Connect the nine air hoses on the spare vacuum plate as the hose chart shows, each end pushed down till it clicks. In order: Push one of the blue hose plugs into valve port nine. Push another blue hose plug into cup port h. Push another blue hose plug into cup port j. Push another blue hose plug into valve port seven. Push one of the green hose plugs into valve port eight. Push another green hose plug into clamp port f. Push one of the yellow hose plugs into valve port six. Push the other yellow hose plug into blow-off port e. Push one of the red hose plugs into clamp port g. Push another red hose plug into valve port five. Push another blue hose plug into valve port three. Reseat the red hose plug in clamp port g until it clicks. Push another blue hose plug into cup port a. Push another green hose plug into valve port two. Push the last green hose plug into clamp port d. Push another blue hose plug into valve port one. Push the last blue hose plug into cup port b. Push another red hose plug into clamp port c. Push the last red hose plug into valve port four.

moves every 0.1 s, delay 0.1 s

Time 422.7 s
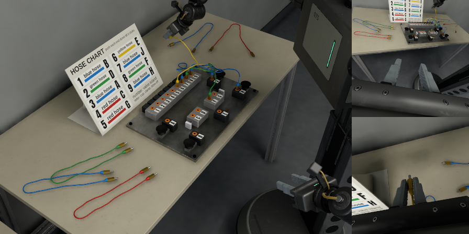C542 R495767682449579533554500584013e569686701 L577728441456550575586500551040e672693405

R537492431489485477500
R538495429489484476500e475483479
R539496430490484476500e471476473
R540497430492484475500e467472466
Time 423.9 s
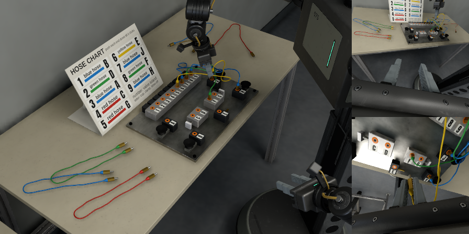C542 R540762603534594503493500600013e536669657 L577728441456550575586500551040e672693405

R522532464501491486500
R513547480501495491500
R506553492
R502547499
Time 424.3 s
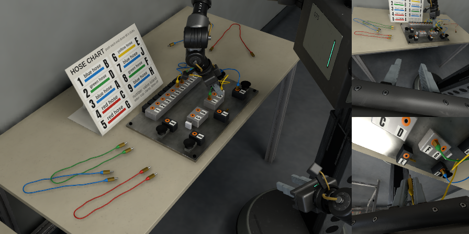C542 R548776590550586509483500598013e530680635 L577728440456550575586500551040e672693405

R500532500
R500516500
R500506500
R500501500
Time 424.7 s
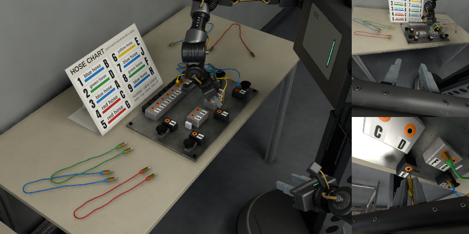C542 R549787590549587509483500598013e530690632 L577728441456550575586500551040e672693405

hold
hold
hold
R500502500
R501505500
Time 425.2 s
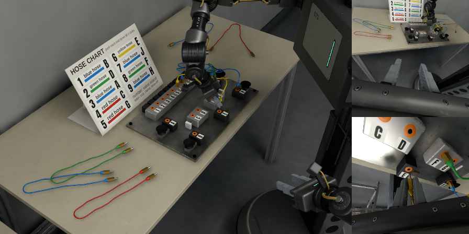C542 R548788590549587509483500598013e530690632 L577728441456550575586500551040e672693405

R501506500
R500506501
R500506501
R500506500
